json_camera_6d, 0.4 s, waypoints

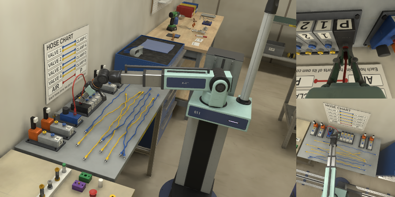R -401 5 1898, -64 58 50, -30 41 -86, 11. Base. Camera 1020, 12 -88 -46
{"arm": {"position": [-0.401, 0.005, 1.898], "rotation": [0.708, 0.700, 0.093, -0.297, 0.414, -0.860], "gripper": 0.011}, "base": [0.000, 0.000, 0.000]}

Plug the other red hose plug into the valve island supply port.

{"arm": {"position": [-0.402, 0.007, 1.899], "rotation": [0.705, 0.704, 0.087, -0.305, 0.412, -0.858], "gripper": 0.026}, "base": [0.000, 0.000, 0.000]}
